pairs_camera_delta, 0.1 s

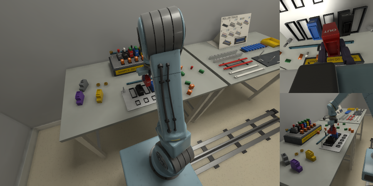R 57 -102 724, 1 64 77, -92 30 -24, 29. Base. Head -20 50. Camera 615, 0 -64 -77

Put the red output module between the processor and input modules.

position x=+2 y=+24 z=+24 rotation rx=+0.1 ry=+1.2 rz=+1.5 grip=-29
